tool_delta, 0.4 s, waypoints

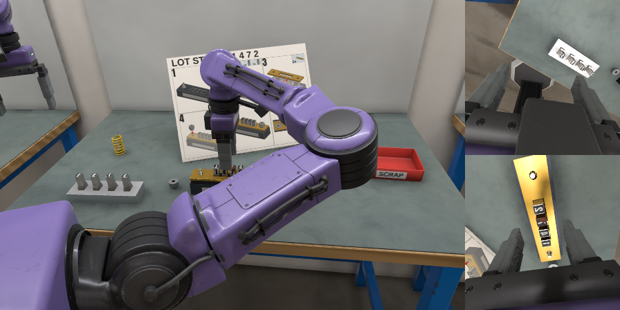R -33 422 691, 0 100 0, -15 0 -99, 58. L -474 270 702, 0 100 0, 97 0 25, 94. Camera 519, -3 52 86, 100 5 0

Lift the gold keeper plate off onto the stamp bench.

R499500514500500499502 L500500500
